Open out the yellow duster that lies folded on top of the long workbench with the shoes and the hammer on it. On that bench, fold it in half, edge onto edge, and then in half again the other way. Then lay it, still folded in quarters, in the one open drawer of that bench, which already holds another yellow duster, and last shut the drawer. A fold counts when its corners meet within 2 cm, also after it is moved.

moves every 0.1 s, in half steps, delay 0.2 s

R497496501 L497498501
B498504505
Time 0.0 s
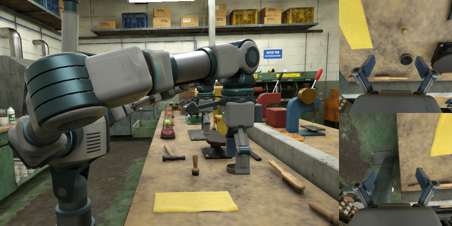C507 R533542372501600500507500600096e462501335 L535550487499600500507500600096e493508554

B495513515
B492521523
B492520521
L497498518
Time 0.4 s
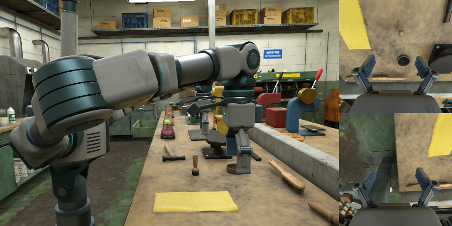C507 R535543377500600501504499600096e464501338 L533550492499600501504499600096e491508558

hold
hold
hold
hold
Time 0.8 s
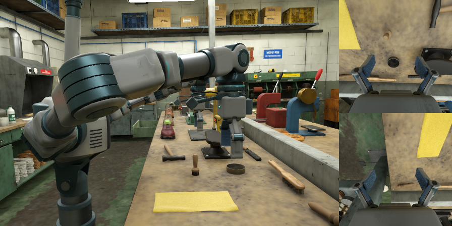C507 R535541390501600498501502600096e467501347 L530551505499600499501501600096e485508567

R495496502
hold
hold
hold
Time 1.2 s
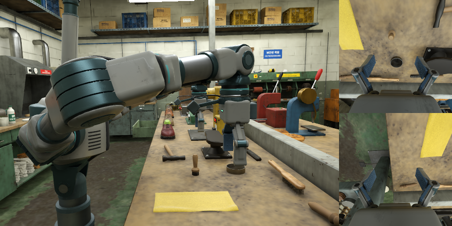C507 R535543385501600500501500600096e467502345 L530550500499600501501499600096e485508565

hold
R500510522500500500495 L482506485500500500495
R505524544500500500485 L466518464500500500485
R509536567 L455528449
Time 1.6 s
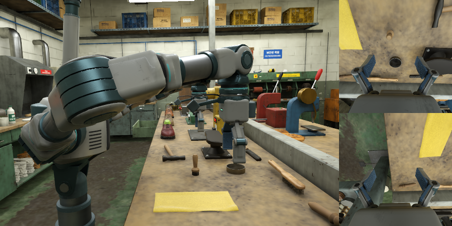C507 R536543387501600500501500600096e467501346 L530550501499600500501500600096e485508566

R512542583503500499490 L445534441503500499487
R512544588e546504547 L441536440
R512544588502500501489 L440534437500500500489
R512546588 L440534437
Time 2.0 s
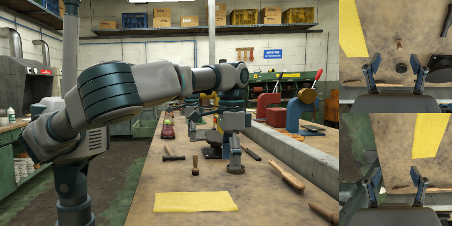C507 R538551402500600501501499600072e473503351 L520558489500600502501498600072e488509562

R514546588503500499489 L440536437500500500488e521502455
R514546588 L440536437e521502448
R512544588503500499488 L440536437500500500489e523508444
R512544588 L440536437e522510440
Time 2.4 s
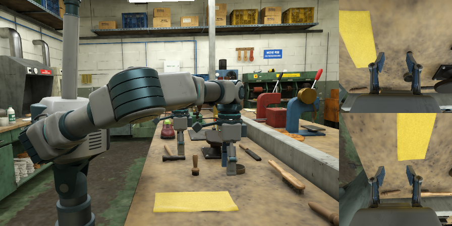C507 R541562421500600501501499600053e483504363 L508566475500600503501497600053e492509554

R512544588503500499490 L442534438499502502491e520510435
R512544581 L445532441e517512436
R511538573503500499495 L451530448500500500495e514512439
R508528559 L460522459e509508452
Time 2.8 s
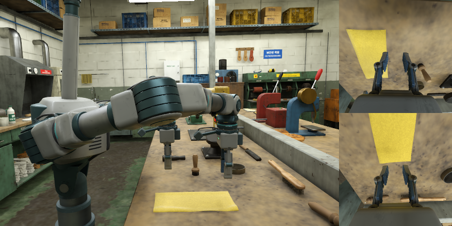C507 R544573440499600502501498600036e491509377 L495574461500600503501497600036e497510540

R505520543 L469516469
R502508522 L483506483
R499500508
hold
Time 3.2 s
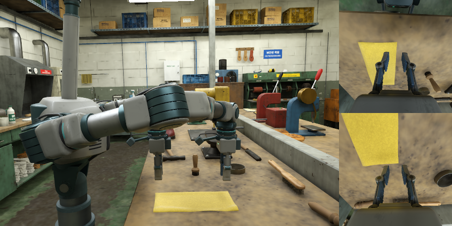C507 R546579452499600503501497600031e496513388 L488579453500600504501496600032e499511529

hold
hold
hold
R497494501 L497496503
R497492501
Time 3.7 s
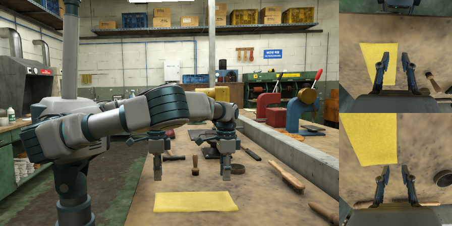C507 R546579452500600503501497600031e496513388 L488579452500600503501497600032e499511528

hold
hold
hold
R497512501 L497510501
R496530500 L496528500
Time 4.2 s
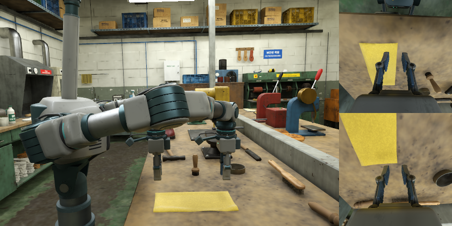C507 R546579452500600503501497600032e496513388 L487579453500600503501497600032e499511528

R496546499500502500500 L496544500
R499550497 L496548500
R499542497 L496540500500502500500
R497526501 L496526500
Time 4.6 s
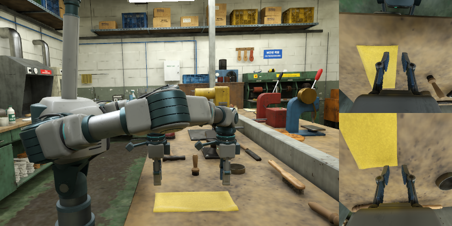C507 R546585452500600503501497600031e497516388 L487585453500600503501497600032e500514527

R497510501 L496510500
hold
hold
hold
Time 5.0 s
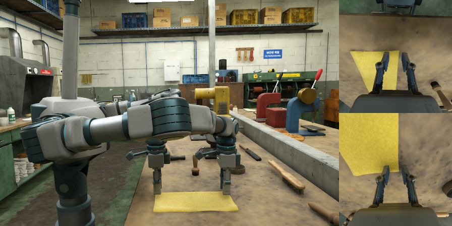C507 R546592452500600503502497600031e498520388 L487592452500600504502496600032e501518526

R497500501 L500500500
R498504499 L500506500
R498506499 L498508499
R498506499 L497504501
L499502502
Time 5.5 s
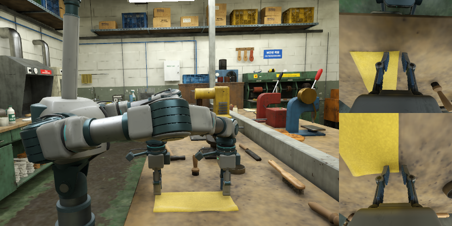C507 R546593451500600504502496600031e498520388 L487593452500600504502496600032e501519526

R498502499 L499502502
R497502501500500500500 L500502500
L500502500
hold
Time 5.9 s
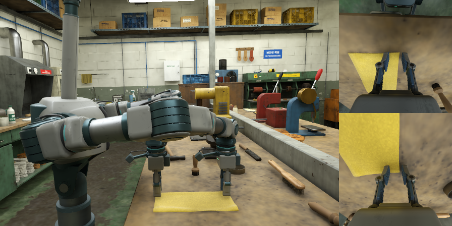C507 R546593451500600503502497600031e498520388 L487594452500600504502496600032e501520526

L499502502
hold
hold
R497502497502500501494 L499502497501498498493
R498502493502500501487 L498500495501498498487
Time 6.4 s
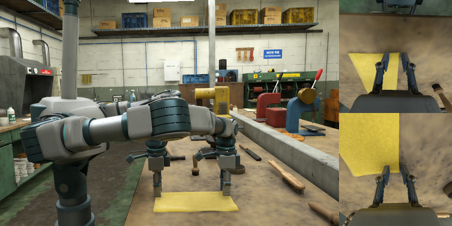C507 R546593451501600503502497600031e498520388 L487594452500600503502497600032e501520526

R499502491 L498500493
R498502493502500501492 L498500493502500501492
R496502492 L498500493
R496502492499500502496 L498500493500500500495
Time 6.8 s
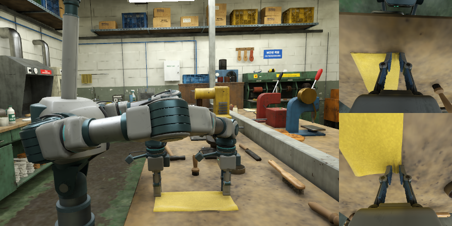C507 R546593450501600504502496600018e497520387 L487594452501600503501497600019e501520525

R496502492 L498500495
R496500492500500500495 L498500495500500500495
R496500492 L498500493
R498500493 L496498492
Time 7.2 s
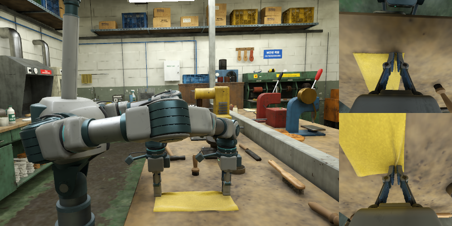C507 R546593449500600504502496600006e497520385 L487594450500600503501497600006e501520523

R500498496497500501500 L497496497498500499500
R498494499496500500500 L498492499496500500500
R497488501496500500500 L497486501496500500500
R497480501496500500500 L497480501496500500500
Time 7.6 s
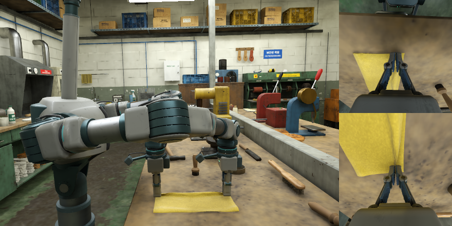C507 R546593447500600503502497600002e497520385 L487594448500600503501497600002e501520522

R497466497 L497468497
R496458492 L496460492
R496470492 L496472492
hold
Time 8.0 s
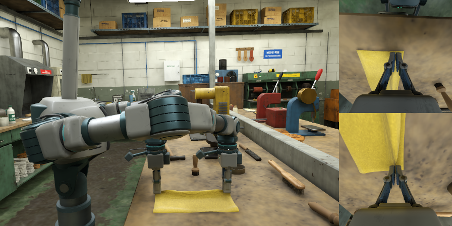C507 R546589447500600500502500600002e497518385 L487590448500600500501500600002e501519524

hold
hold
hold
L497496501
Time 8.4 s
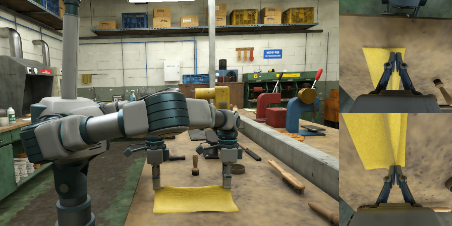C507 R546586446500600501502499600002e496516384 L486587447500600500501500600002e501517523

R497484497 L497484497498500499500
R499462487496500499500 L499462487
R498436476494500500500 L498438476496500500500
R495416468494500500500 L495418468494500500500e490464486
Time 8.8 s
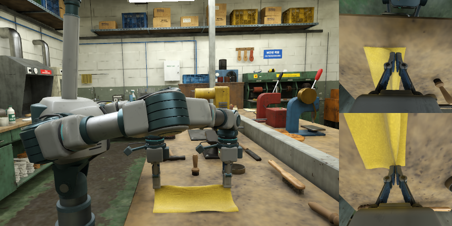C507 R546584445500600500502500600002e496516384 L486585446500600499501501600002e501517523

R497408463492500499500 L495410462492502499500e488460481
R496406458491498501500 L495410456492502499500e488462476
R497410452490500503500 L497412452491500501500
R497414445489500500500 L496414447489500500500
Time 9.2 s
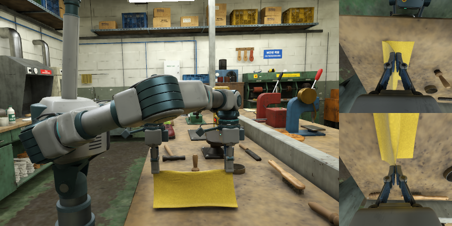C507 R546566437501600495502505600002e493507381 L486567438501600495502505600002e498509520

R496418441489500500500e479462492 L496418443489500500500
R497418439489500500500 L495420438489500500500
R496422441487500500500 L495424440489500500500
R497426445489500500500 L495428445489500500500
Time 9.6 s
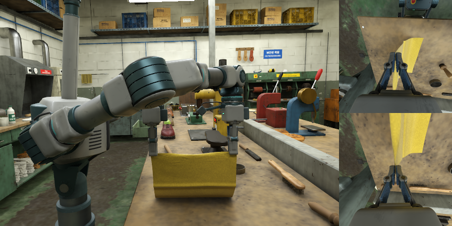C507 R546548425500599488502512599002e487499377 L486549426500599488502512599002e495502513

R496436454491500501500 L496438454489500500500
R496450464491500501500 L496450464492500499500
R498474489 L498474489
R499506521500500500500 L499506521500500500500e504500517
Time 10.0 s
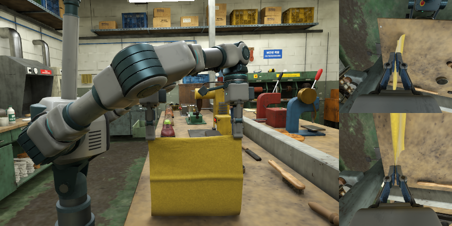C507 R546533413500598482502518598002e483493375 L486535414500598481502519598002e491497503

R500532551504500500500 L503532550504500500500
R502548569507500498500 L502548569508500501500
R501556577509500499500 L501554577508500501500
R499556577509500499500e525522531 L499556577508500501500
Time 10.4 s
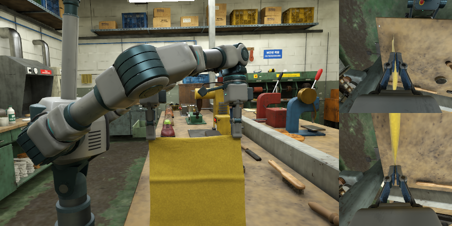C507 R546535416500598482502518598002e484493377 L486537417501598482502518598002e492496506

R499558572507500498500 L499558572509500499500
R498562568507500498500 L498562568509500499500
R497566565509500499500 L499566566508500501500
R500566564509500499500 L501568565508500501500
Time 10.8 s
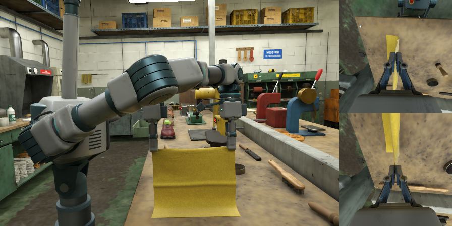C507 R546550434500599488502512599002e489497383 L486551435500599488502512599002e496501519

R500566564509500499500 L502566563509500499500e507528545
R500568564509500499500 L500566564509500499500e504526546
R498566563507500498500 L500566564506500500500
R500566564507500498500 L500568562506500500500
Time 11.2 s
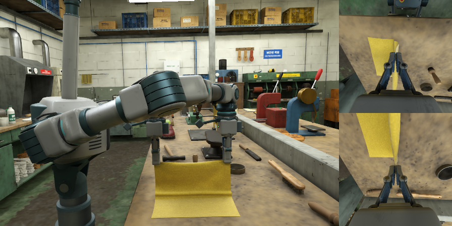C507 R546566448500600494502506600002e494505389 L487567449500600494502506600002e498508530

R499566566507500498500 L500566564507500498500
R499564566506500500500e514538554 L501562566507500498500
R499556566e511536562 L500556568e498522529
R499546566 L499546566e486526561
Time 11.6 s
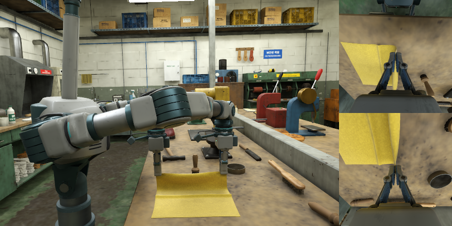C507 R547581462500600499502501600002e498514398 L487582463500600498502502600002e498515540

R498536557 L500534558
R497526542 L499526542
R500514523 L499516525
R499504508
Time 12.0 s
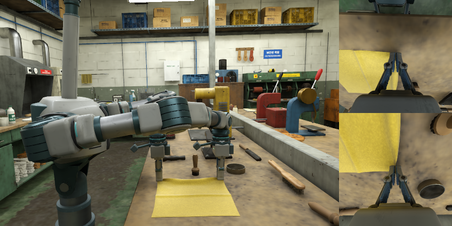C507 R547590474499600499502501600002e500521411 L487591475500600499502501600002e496521553

R496496499
hold
hold
hold
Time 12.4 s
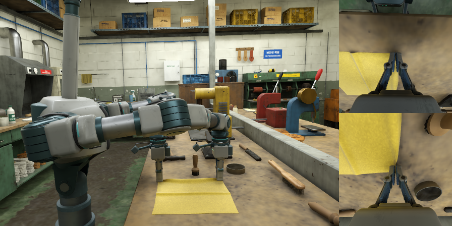C507 R547592478500600499502501600002e500523415 L487594479500600500502500600002e494523556

hold
R497498497
L497496497
hold
L499498497
hold
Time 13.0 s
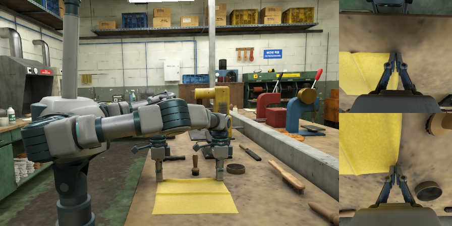C507 R547593478500600499502501600002e500523414 L487594479500600500502500600002e494523556

hold
R498496499503500499510 L497500501500498500510
R499498502503500499522 L499500504502498501522
R498498506 L497498507
R496494509500500500517 L498494510500500500521
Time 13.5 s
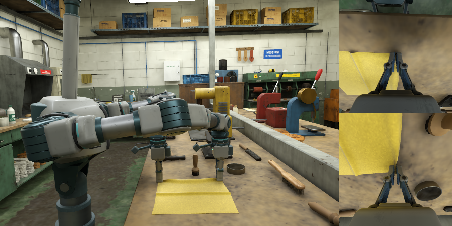C507 R547593478500600500502500600008e500523414 L487594479500600500501500600005e494523556

R496478509 L499480508
R497460501500500500504 L497462501500500500504
R498440482 L496442482
R496434458 L496434458
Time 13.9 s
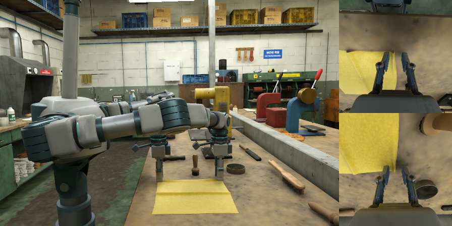C507 R547590480500600500502500600034e499522416 L487592481500600500501500600034e493522558

R495446432 L495446432
R496466413 L495466415
R497480405 L496482407e522486408
R496488407500500500500 L496490407e517490410
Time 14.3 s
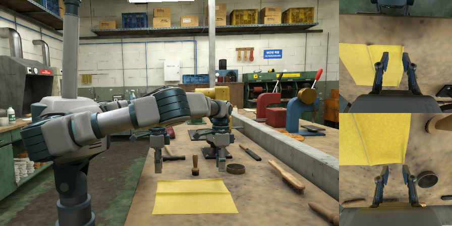C507 R547578470501600500502500600035e499515407 L487580471500600500501500600035e495515551

R495492423e488492440 L495492423
R495494445 L495494445
R495494473 L496496471
R496498492
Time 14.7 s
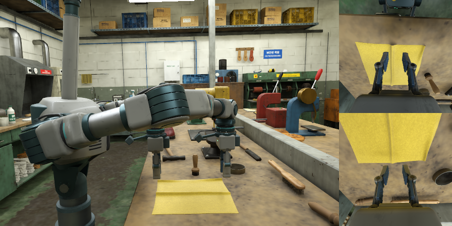C507 R546576451501600501502499600035e496512390 L487578452500600501501499600035e499513531

hold
hold
hold
hold
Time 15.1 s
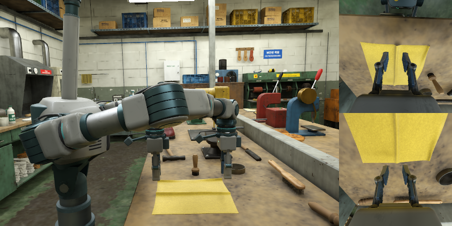C507 R546576449501600501502499600035e495512387 L486578450500600500501500600035e499513527

R499496504 L499496504
hold
hold
hold
R496524500 L499524502
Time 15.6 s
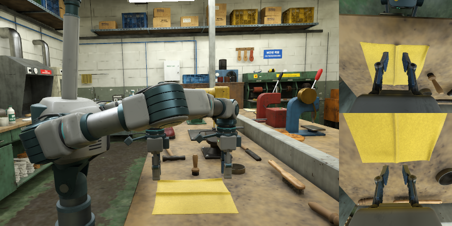C507 R546576449500600500502500600035e496512387 L487578450500600500501500600035e499513528

R495552502 L500552504500502500500
R497568503500502500500 L502566505
R497564503 L503562503
R495544502 L499544502
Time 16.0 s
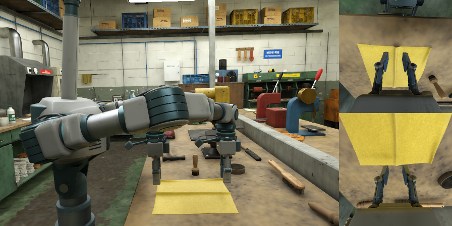C507 R546582449500600500502500600035e496515387 L487584451500600500502500600035e500516528

R496522500 L497522501
R497508501 L497508501
R497504501500500500492 L497504503500502500492
R498502506 L498502506
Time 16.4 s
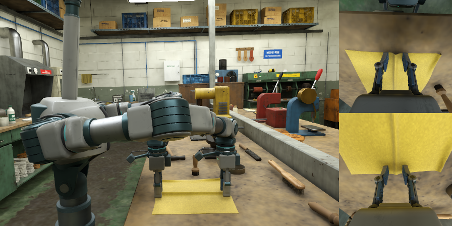C507 R546593450500600500503500600035e498520388 L487594451500600500502500600035e501522527

R498502510500500500490 L498502510500500500490
R498502512500500500490 L500502513500500500490
R498502510499500502490 L500502513500500500490
R500500511499500502491 L500502513500500500490
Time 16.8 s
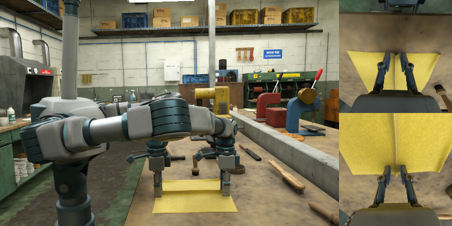C507 R546593451501600500503500600024e498520388 L487594452500600500503500600025e501522528

R500500513500500500493 L500502513500500500492
R498500512 L500500513500500500495
R498498510500500500495 L500500513
R500496506 L499496508e498492506
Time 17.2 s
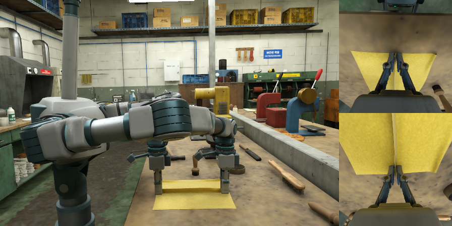C507 R546593453500600500503500600005e498521391 L487595454500600500503500600005e501523530

R499494504 L499494504e499490504
R497492501 L497494501e499496502
Le500502504
hold
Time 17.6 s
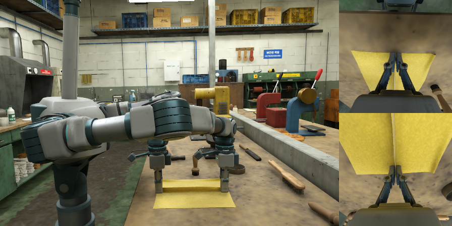C507 R546593454500600500503500600002e499521392 L488594456500600500503500600002e501521532

hold
R499480502 L499478504
R500460506 L497458507
R499436515e496470516 L497438514e495488509
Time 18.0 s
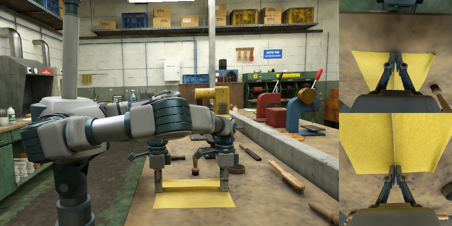C507 R546593454500600500503500600002e498520392 L487594456500600500503500600002e501521532

R498424523 L498426523e487464529
R498420533 L500422534500498500500
R499424542 L499424542
R500432551 L497432552
